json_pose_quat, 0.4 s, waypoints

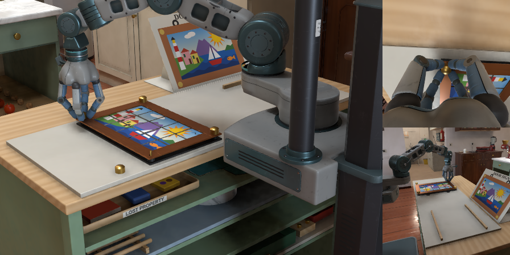R 660 268 848, -1 0 -100, -67 -74 1, 20, tips 0 -19 156, 19 0 156, 0 19 157, -19 0 157. Base. Camera -838 1086 1493, 72 -58 -38, -64 -77 -2
{"arm": {"position": [0.660, 0.268, 0.848], "rotation": [0.002, 0.934, -0.358, -0.003], "gripper": 0.020, "thumb": [0.000, -0.019, 0.156], "index": [0.019, 0.000, 0.156], "middle": [0.000, 0.019, 0.157], "ring": [-0.019, 0.000, 0.157]}, "base": [0.000, 0.000, 0.000]}

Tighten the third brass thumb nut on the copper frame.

{"arm": {"position": [0.661, 0.268, 0.850], "rotation": [0.002, 0.978, -0.208, 0.001], "gripper": 0.024, "thumb": [0.000, -0.023, 0.156], "index": [0.023, 0.000, 0.156], "middle": [0.000, 0.023, 0.157], "ring": [-0.023, 0.000, 0.157]}}
